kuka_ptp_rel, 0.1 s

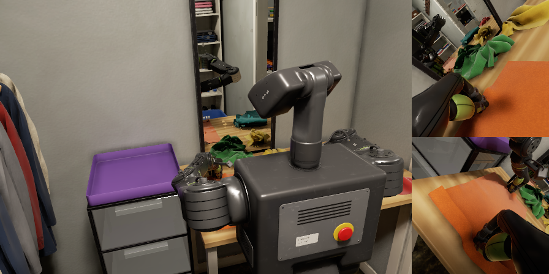R joints 79 24 -111 122 28 -73 94, 387 -6 819, 2 1 -100, 94 34 2, 0, tips 14 46 122, 20 53 126, 4 47 124, -13 47 122, -27 49 109. L joints 66 4 -67 31 67 -29 -10, 724 30 816, 22 -12 -97, -84 48 -25, 0, tips 14 -49 123, 22 -50 126, 5 -46 125, -12 -47 122, -28 -49 109. Torso joints 405. Base. Camera -530 324 1580, 90 -18 -40, -22 -97 -6

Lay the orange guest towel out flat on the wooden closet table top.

R: PTP_REL {A1 -0.41, A2 -0.08, A3 -0.10, A4 0.89, A5 -0.57, A6 -0.96, A7 0.57}
R: GRIP(0.1)
L: GRIP(0.2)
